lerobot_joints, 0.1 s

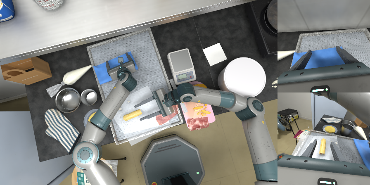R joints 66 20 -68 94 -78 54 -39, 578 158 94, -13 86 -50, 99 15 0, 60. L joints 86 26 -96 73 47 -60 -110, 901 207 39, 69 11 -72, 15 -99 -1, 110. Torso joints 657. Camera 588 154 965, 10 -2 -99, -25 -97 -1
{"right_j1.pos": 65.8, "right_j2.pos": 19.7, "right_j3.pos": -67.5, "right_j4.pos": 94.5, "right_j5.pos": -78.3, "right_j6.pos": 53.7, "right_j7.pos": -38.9, "right_grip.pos": 47, "left_j1.pos": 86.1, "left_j2.pos": 26.3, "left_j3.pos": -96.5, "left_j4.pos": 73.0, "left_j5.pos": 47.0, "left_j6.pos": -60.1, "left_j7.pos": -109.8, "left_grip.pos": 86, "t1.pos": 657.3}

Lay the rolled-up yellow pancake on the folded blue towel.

{"right_j1.pos": 64.6, "right_j2.pos": 16.9, "right_j3.pos": -68.9, "right_j4.pos": 92.4, "right_j5.pos": -80.3, "right_j6.pos": 52.1, "right_j7.pos": -39.2, "right_grip.pos": 47, "left_j1.pos": 88.6, "left_j2.pos": 29.3, "left_j3.pos": -95.4, "left_j4.pos": 76.6, "left_j5.pos": 49.7, "left_j6.pos": -61.8, "left_j7.pos": -111.8, "left_grip.pos": 86, "t1.pos": 657.3}
